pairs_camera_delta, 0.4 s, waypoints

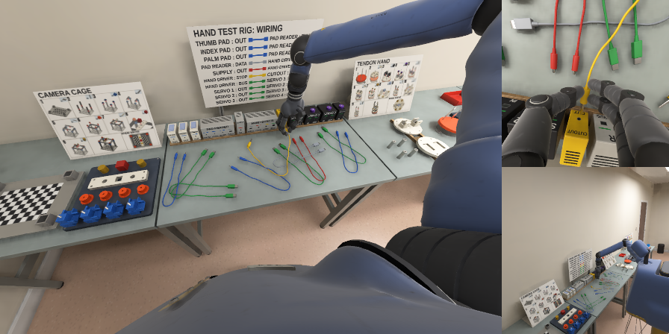R 190 -192 862, 1 61 80, -94 29 -20, 5, tips 0 -13 176, 15 13 178, -15 14 178. Base. Head -12 52. Camera 619, 0 -61 -79

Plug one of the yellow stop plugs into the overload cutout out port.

position x=+0 y=+0 z=+0 grip=-5 thumb thumb_x=+0 thumb_y=+15 thumb_z=-6 index index_x=+0 index_y=-12 index_z=-5 middle middle_x=+0 middle_y=-13 middle_z=-5 | base forward=+0 left=+0 turn_left=+0.0
